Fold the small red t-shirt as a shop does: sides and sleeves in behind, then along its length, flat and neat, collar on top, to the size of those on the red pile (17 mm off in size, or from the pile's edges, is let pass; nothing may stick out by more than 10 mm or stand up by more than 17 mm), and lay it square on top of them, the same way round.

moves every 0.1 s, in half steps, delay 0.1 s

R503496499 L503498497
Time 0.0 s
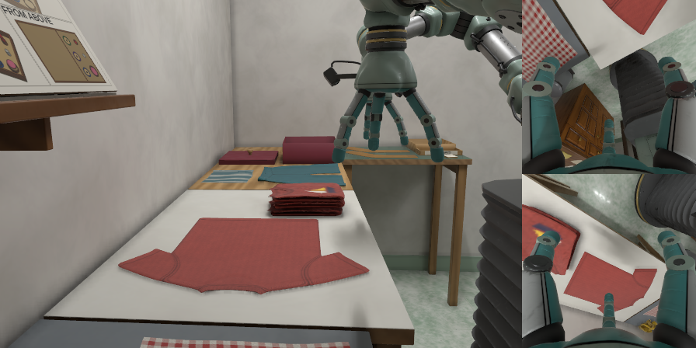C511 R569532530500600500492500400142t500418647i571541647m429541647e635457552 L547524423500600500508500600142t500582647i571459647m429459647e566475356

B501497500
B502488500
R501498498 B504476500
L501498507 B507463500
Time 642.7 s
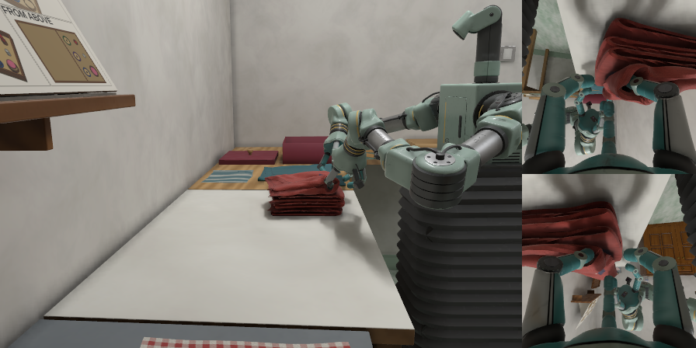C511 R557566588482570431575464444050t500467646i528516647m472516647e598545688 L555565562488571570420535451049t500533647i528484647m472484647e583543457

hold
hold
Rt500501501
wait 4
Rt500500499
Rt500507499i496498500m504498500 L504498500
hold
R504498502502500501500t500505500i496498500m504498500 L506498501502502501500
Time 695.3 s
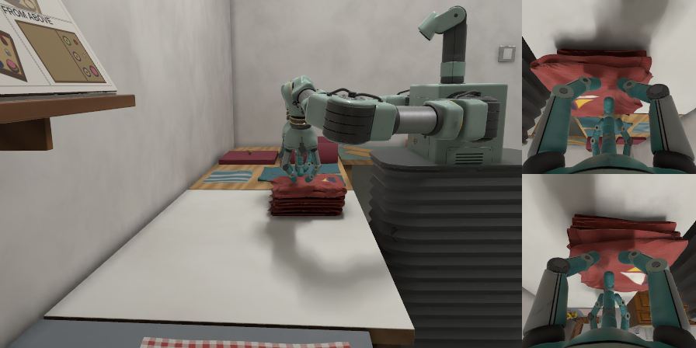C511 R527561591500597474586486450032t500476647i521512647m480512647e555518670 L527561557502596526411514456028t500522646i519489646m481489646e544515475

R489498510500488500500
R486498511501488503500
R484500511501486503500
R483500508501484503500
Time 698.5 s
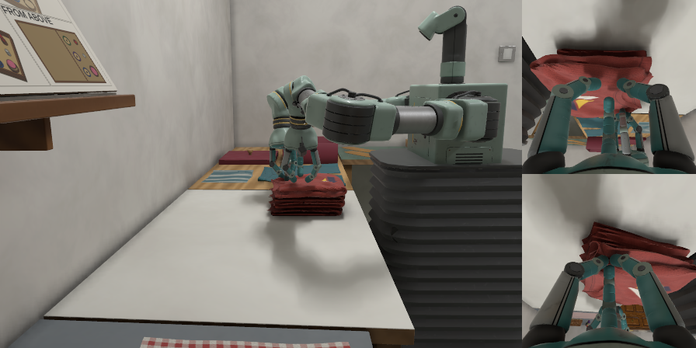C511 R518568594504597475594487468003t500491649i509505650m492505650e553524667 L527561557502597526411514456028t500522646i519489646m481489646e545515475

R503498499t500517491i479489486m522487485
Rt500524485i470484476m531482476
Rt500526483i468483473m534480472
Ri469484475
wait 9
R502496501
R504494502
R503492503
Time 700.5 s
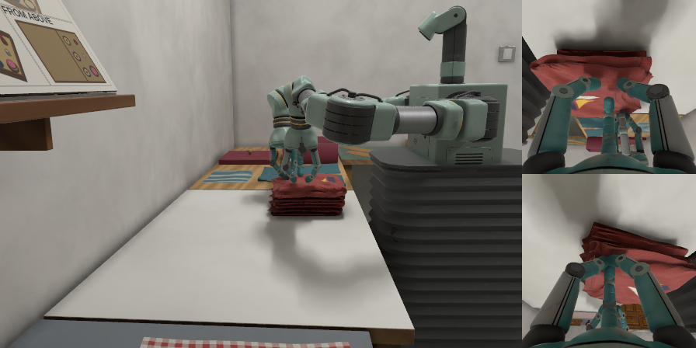C511 R519567594504597475594487468000t500492648i507501648m493505649e553524667 L527561557502596526411514456028t500522646i519489646m481489646e545515475

R500496511
R500496511
R500496509498500499500
hold
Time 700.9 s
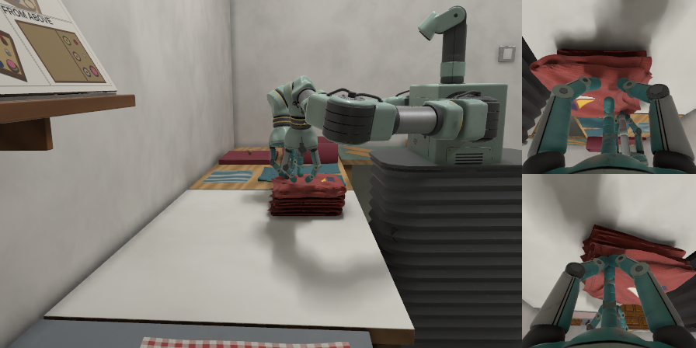C511 R518567596504597475594487468000t500492648i507502648m493505649e554524668 L527561557502596526411514456028t500522646i519489646m481489646e545515475

hold
hold
R502498501
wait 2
R501498503502500501500
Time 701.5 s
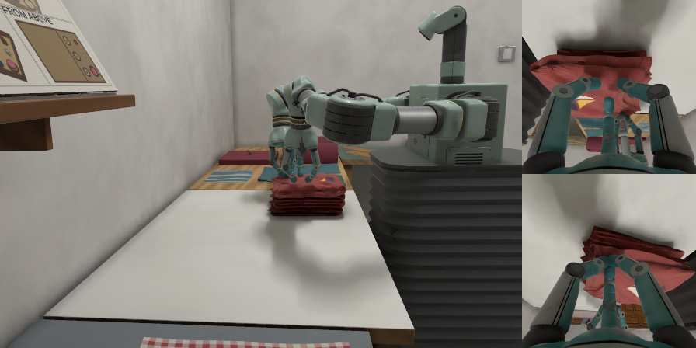C511 R518567597505596474594487468000t500492648i507501648m493505649e554524669 L527561557502597526411514456028t500522646i519489646m481489646e545515475

R502498505
hold
R502500505
hold
R501498503
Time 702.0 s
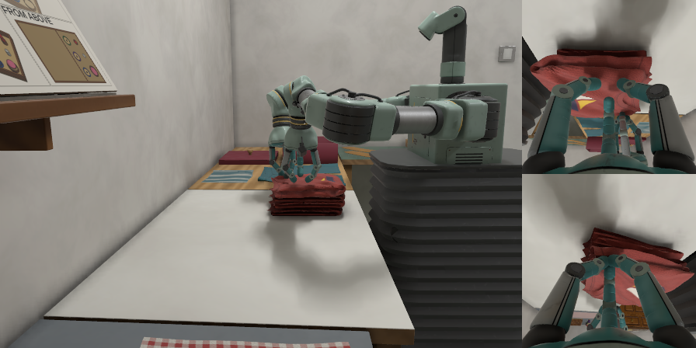C511 R518567597505597475594487468000t500492648i507501648m493505649e555524669 L527561557502596526411514456028t500522646i519489646m481489646e545515475

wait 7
Rt500523485i472487477m530482475
Rt500509492i486495488m515490487
R502496501t500491498i506506497m495502496
Rt500484499i514511499m486507498
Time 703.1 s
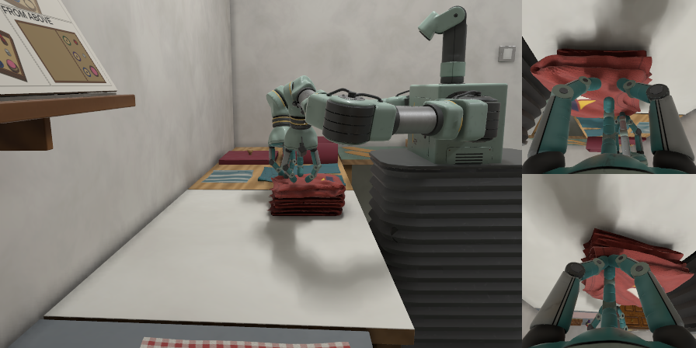C511 R518567598505597475594487468001t500492647i507502647m492505649e555524669 L527561557502597526411514456028t500522646i519489646m481489646e545515475

R503494503t500481501i517513502m484508499
R503492503t500488501i513509502m487507501
R503492503t500496501i505503501m495503501
R503492503
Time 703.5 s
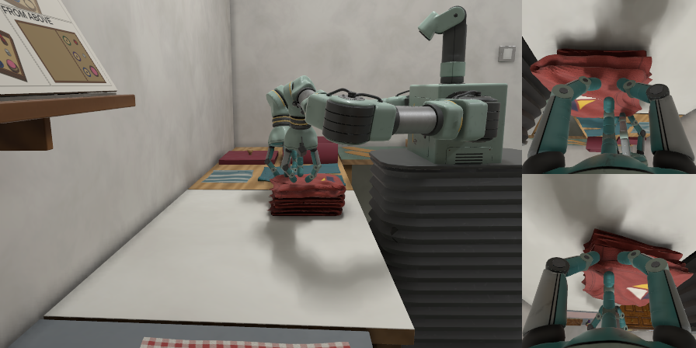C511 R518567598505597475594487468034t500474646i521513646m479512646e555524670 L527561557502597526411514456028t500522646i519489646m481489646e545515475

R503494503t500501500i499499500m501500500
R503494503
R503494503
hold
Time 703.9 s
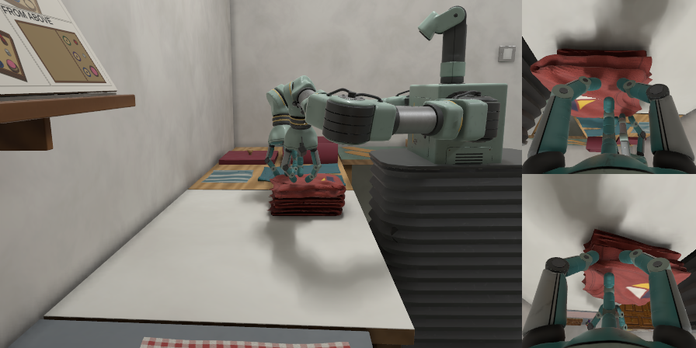C511 R518566599505597475594487468035t500475647i522513646m478513646e555523670 L527561557502597526411514456028t500522646i519489646m481489646e545515475

hold
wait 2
R503494503t500491500i508504500m493504500 L504496495502500501500t500509500i508495500m492496500
R504492506496502500500t500483500i515509500m485508500 L506494492504500500500t500517500i515491500m485491500
R506488507494502499500t500476500i521512500m479512500 L508492486506500501500t500524500i521488500m479488500
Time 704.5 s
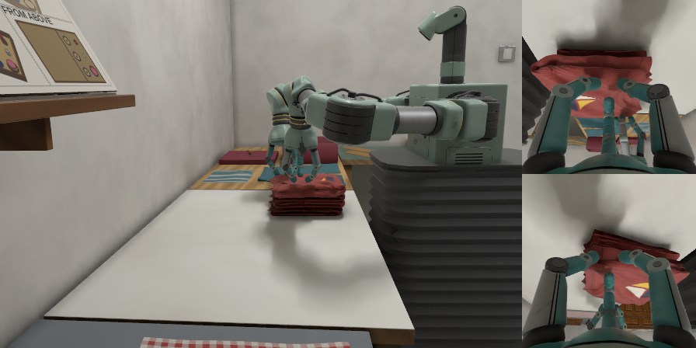C511 R518566599505597475594487468042t500470647i525514647m475515646e555523671 L527561557502596526411514456036t500526646i522487646m478487646e545515475

R508488508492504499500t500474500i523514500m476513500 L512492483507500499500t500526500i523486500m477486500
R507486510492504499500t500480500i519511500m481511500 L513492482509498500500t500523500i521488500m479488500
R509486510492506499500 L513492480509498500500t500515500
R509484510489506500500 L513492480511498500500
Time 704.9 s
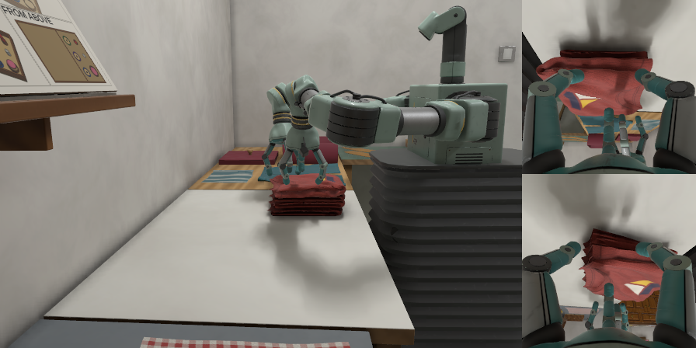C511 R519564600505596471593485467095t500443647i548528647m452527647e557523673 L528560555502596530411515457089t500554647i545474647m455474647e546516472

R510486511489506500500 L514492478511500500500
R510488511487506499500 L513494480512500499500
R510492511487506499500 L513496480513500499500
R511494509487508499500 L513496480513500499500
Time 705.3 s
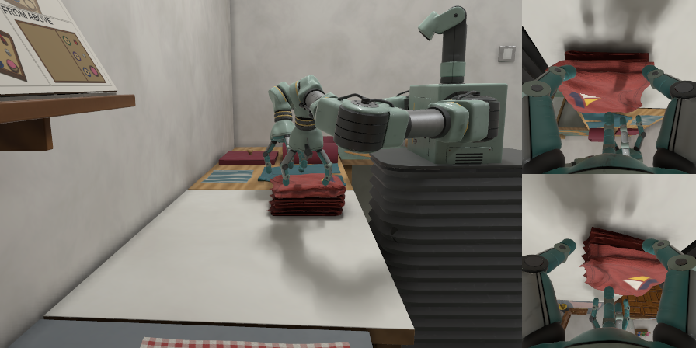C511 R520562601504594466592483465106t500439647i553531647m447530647e559524676 L530559552502594535411518457104t500561647i552470647m448470647e549518466

R511496509487508499500 L513498480513498499500
R514496508485508500500 L511500481513498499500
R514498508485506500500 L511502481515498500500
R516500509485506500500 L510506483515500500500
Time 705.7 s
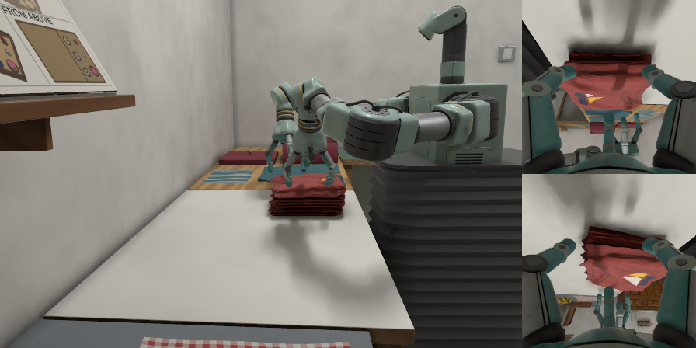C511 R521562603503591459590480462106t500439647i553531647m447530647e562526680 L532559549502591541412521458105t500561647i552470647m448470647e553521461

R514500508485506500500 L510506483515500500500
R515500507486508498500 L512508483515500500500
R515500507483508499500 L511508485515500500500
R515500505485506500500 L510508487516500498500
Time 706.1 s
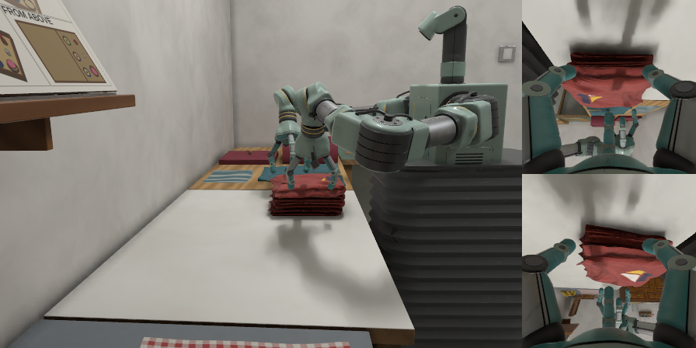C511 R523562604502587451589476461106t500439647i553531647m447530647e567530685 L533560547502587550412525460105t500561647i552470647m448470647e559527454

R515500505485506500500 L509510491516500498500
R514500502485506500500 L510510493515500500500
R513502501486506498500 L508512497513500499500
R512504499486506498500 L509512500513500499500
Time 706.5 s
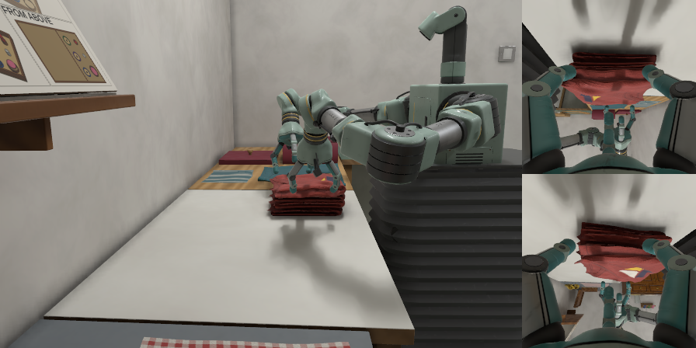C511 R525562604500583444587473460106t500439647i553531647m447530647e571534688 L534562545502582557412528462105t500561647i552470647m448470647e563531450

R511508496487504501500 L508514501512498499500
R509512495488504501500 L507514503511500500500
R510514493488504501500 L506516505511500500500
R508514492489504500500 L506514505511500500500
